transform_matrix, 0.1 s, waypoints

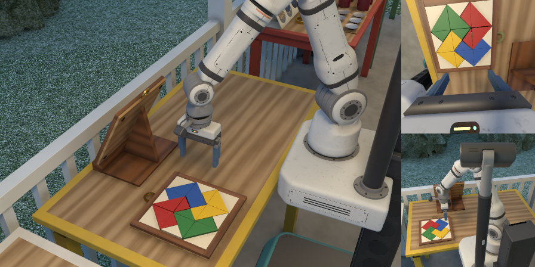R 382 259 149, 0 0 -100, 100 -5 0, 93. Base. Camera -35 1140 960, 34 -73 -60, -91 -42 -1
matrix: 0.055 0.998 0.004 0.382 0.998 -0.055 0.000 0.259 0.001 0.004 -1.000 0.149; gripper: 0.093
base: 0.000 0.000 0.000

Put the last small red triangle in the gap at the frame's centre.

matrix: 0.063 0.998 -0.004 0.380 0.998 -0.063 -0.002 0.192 -0.002 -0.004 -1.000 0.189; gripper: 0.109
base: -0.001 0.000 0.000
